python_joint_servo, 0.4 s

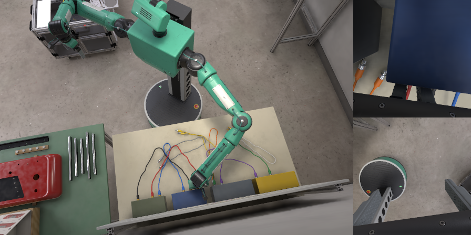R joints 45 89 -13 129 -69 115 -136, 346 -435 375, 0 0 -100, 0 -100 0, 110. L joints 78 69 -94 79 82 -69 54, 602 591 69, 10 9 -99, 67 -74 0, 15. Torso joints 675. Base. Camera 729 568 1546, -28 -21 -94, -53 84 -3
right.servo_j([0.778, 1.552, -0.219, 2.243, -1.209, 2.006, -2.379])
right.gripper.move(0.110)
left.servo_j([1.357, 1.204, -1.647, 1.373, 1.439, -1.203, 0.947])
left.gripper.move(0.015)
torso.move(0.675)
base.move(0.000, 0.000, 0.000)

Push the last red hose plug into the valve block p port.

right.servo_j([0.776, 1.564, -0.219, 2.246, -1.204, 1.997, -2.383])
left.servo_j([1.359, 1.218, -1.644, 1.402, 1.417, -1.195, 0.968])
left.gripper.move(0.026)
